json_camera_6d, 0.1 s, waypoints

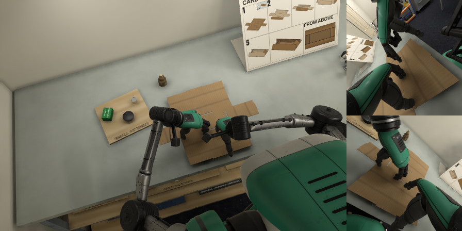R 188 91 1117, 14 64 75, -24 -72 66, 96, tips 15 -12 123, 24 104 125, 7 106 125, -10 40 66, -21 39 60. L 82 71 1179, 9 48 87, -96 28 -5, 65, tips 16 -5 124, 23 -85 125, 6 -85 125, -10 -41 65, -21 -39 59. Base. Camera 1082, -10 -49 -87
{"right": {"position": [0.188, 0.091, 1.117], "rotation": [-0.961, 0.273, -0.051, -0.238, -0.715, 0.657], "gripper": 0.096, "thumb": [0.015, -0.012, 0.123], "index": [0.024, 0.104, 0.125], "middle": [0.007, 0.106, 0.125], "ring": [-0.010, 0.040, 0.066], "little": [-0.021, 0.039, 0.060]}, "left": {"position": [0.082, 0.071, 1.179], "rotation": [0.274, 0.833, -0.481, -0.957, 0.284, -0.054], "gripper": 0.065, "thumb": [0.016, -0.005, 0.124], "index": [0.023, -0.085, 0.125], "middle": [0.006, -0.085, 0.125], "ring": [-0.010, -0.041, 0.065], "little": [-0.021, -0.039, 0.059]}, "base": [0.000, 0.000, 0.000]}

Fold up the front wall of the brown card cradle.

{"right": {"position": [0.207, 0.094, 1.102], "rotation": [-0.958, 0.282, -0.051, -0.257, -0.766, 0.589], "gripper": 0.076, "thumb": [0.015, 0.004, 0.125], "index": [0.024, 0.092, 0.125], "middle": [0.007, 0.093, 0.125], "ring": [-0.010, 0.040, 0.067], "little": [-0.021, 0.039, 0.060]}, "left": {"position": [0.082, 0.082, 1.196], "rotation": [0.273, 0.828, -0.489, -0.957, 0.283, -0.056], "gripper": 0.062, "thumb": [0.015, -0.008, 0.125], "index": [0.024, -0.086, 0.126], "middle": [0.006, -0.085, 0.125], "ring": [-0.010, -0.041, 0.065], "little": [-0.021, -0.039, 0.059]}, "base": [0.000, -0.001, 0.000]}
